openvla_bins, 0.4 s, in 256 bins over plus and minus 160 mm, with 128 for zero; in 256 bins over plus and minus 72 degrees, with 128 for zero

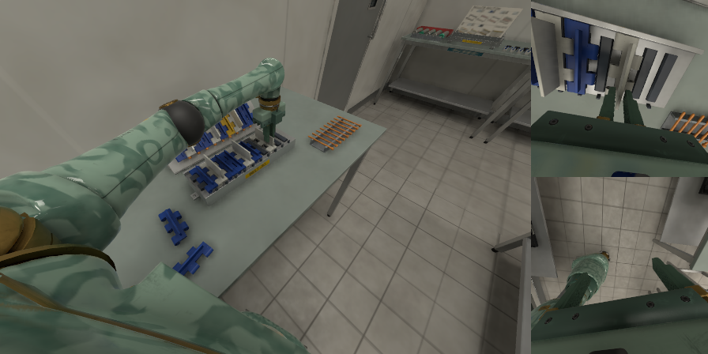R 544 161 177, 0 66 75, 90 33 -29, 110. L 14 -148 659, 1 66 75, 72 -53 46, 15. Base. Head 26 49. Camera 1340, 0 -66 -75

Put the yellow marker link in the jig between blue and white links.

128 128 128 128 128 128 255 128 125 124 128 128 128 65 128 128 128 128 128
